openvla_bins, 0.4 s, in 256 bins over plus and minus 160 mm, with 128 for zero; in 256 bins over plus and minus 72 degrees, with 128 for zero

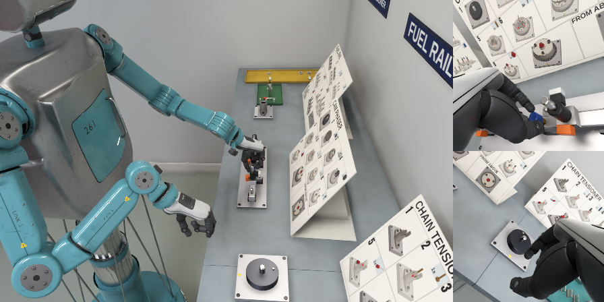R -71 208 885, 6 81 58, 99 2 -13, 22, tips 15 21 124, 15 73 125, 6 43 74. L 95 57 1224, 5 82 57, -91 28 -32, 9, tips 15 -30 124, 16 -63 125, 7 -44 66. Base. Camera 1704, -6 -81 -58

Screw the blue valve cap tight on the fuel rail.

128 128 128 128 128 128 58 128 128 128 128 128 128 128 128 128 127 128 128 126 101 109 23 128 128 128 128 128 128 128 128 128 128 128 128
